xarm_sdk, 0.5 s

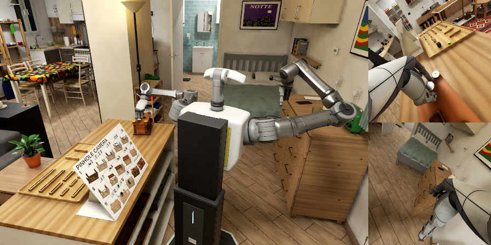R 546 -238 327, 0 0 -100, 100 0 0, 104, tips 9 -10 133, 25 112 135, 7 113 135, -11 113 131. L 241 668 118, -2 10 -100, 94 33 1, 21, tips 14 -24 134, 18 -76 135, 7 -46 73, -11 -45 64. Base. Camera -930 -368 808, 79 44 -42, 49 -87 0
right.set_servo_cartesian([546.1, -238.0, 327.0, -179.9, 0.0, 90.0])
right.set_gripper_position(850)
right.move_thumb(8.8, -10.0, 133.1)
right.move_index(24.9, 112.2, 134.9)
right.move_middle(6.5, 112.7, 135.3)
right.move_ring(-11.4, 113.1, 131.3)
left.set_servo_cartesian([241.0, 668.0, 117.7, 179.3, -5.6, 109.5])
left.set_gripper_position(169)
left.move_thumb(14.3, -24.4, 133.5)
left.move_index(17.6, -76.0, 135.1)
left.move_middle(6.8, -46.4, 73.2)
left.move_ring(-10.8, -45.2, 64.5)
base.move(0.0, 0.0, 0.0)

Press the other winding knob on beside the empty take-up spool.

right.set_servo_cartesian([546.2, -237.8, 326.9, -179.9, 0.0, 90.0])
left.set_servo_cartesian([240.5, 667.9, 139.4, 179.3, -5.6, 109.5])
left.set_gripper_position(167)
left.move_thumb(13.7, -24.8, 134.4)
left.move_index(16.4, -76.2, 135.3)
left.move_middle(6.9, -46.5, 80.2)
left.move_ring(-10.8, -43.9, 70.7)
